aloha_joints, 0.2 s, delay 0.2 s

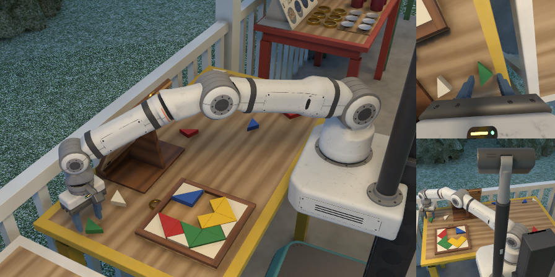R joints -41 71 42 0 67 -122, 628 485 36, 0 0 -100, 30 95 0, 52. Torso joints 505. Base. Camera -35 1140 960, 34 -73 -60, -91 -42 -1
[-0.708, 1.241, 0.731, -0.004, 1.168, -2.131, 0.47, 0.505, 0.000, 0.000, 0.000]

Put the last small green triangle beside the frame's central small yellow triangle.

[-0.713, 1.259, 0.724, -0.004, 1.157, -2.131, 0.38, 0.505, 0.000, 0.000, 0.000]
